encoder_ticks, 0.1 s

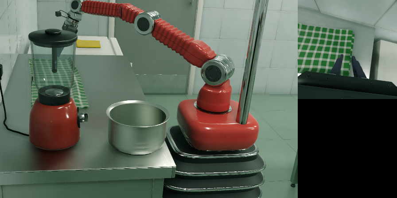R joints 38 61 32 17 69 -48, 737 -477 45, 41 1 -91, 10 -99 3, 35. Camera 690 1697 693, -19 -90 -38, -98 18 7
2486,2745,2408,2237,2831,1503,35

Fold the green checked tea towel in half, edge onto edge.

2495,2756,2398,2224,2879,1508,35
